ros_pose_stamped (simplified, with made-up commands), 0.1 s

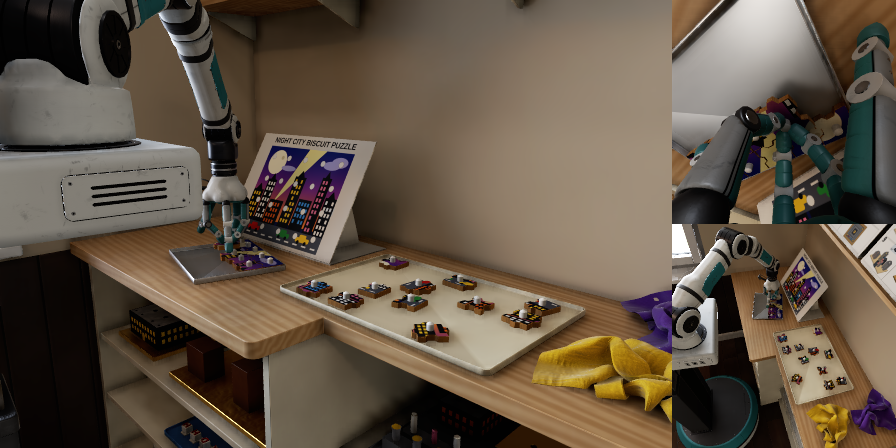R 483 484 44, 0 0 -100, 99 -13 0, 6, tips 0 -11 146, 100 -32 140, 7 10 146, -6 8 146, -94 -30 144. Base. Camera -81 -649 371, 60 77 -23, 79 -62 0
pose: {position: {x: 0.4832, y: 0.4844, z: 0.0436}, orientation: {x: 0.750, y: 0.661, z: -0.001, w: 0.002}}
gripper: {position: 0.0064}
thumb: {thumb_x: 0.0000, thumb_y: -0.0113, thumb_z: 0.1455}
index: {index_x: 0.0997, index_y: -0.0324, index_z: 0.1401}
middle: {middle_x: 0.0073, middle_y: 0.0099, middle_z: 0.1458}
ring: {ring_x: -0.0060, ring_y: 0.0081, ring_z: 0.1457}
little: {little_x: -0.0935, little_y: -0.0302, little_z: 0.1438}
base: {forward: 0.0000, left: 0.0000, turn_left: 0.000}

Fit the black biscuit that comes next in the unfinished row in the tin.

pose: {position: {x: 0.4838, y: 0.4831, z: 0.0432}, orientation: {x: 0.749, y: 0.662, z: -0.001, w: 0.002}}
gripper: {position: 0.0000}
thumb: {thumb_x: 0.0000, thumb_y: -0.0019, thumb_z: 0.1401}
index: {index_x: 0.0995, index_y: -0.0323, index_z: 0.1407}
middle: {middle_x: 0.0016, middle_y: 0.0022, middle_z: 0.1408}
ring: {ring_x: -0.0008, ring_y: 0.0019, ring_z: 0.1408}
little: {little_x: -0.0941, little_y: -0.0304, little_z: 0.1435}
base: {forward: 0.0000, left: 0.0002, turn_left: 0.000}
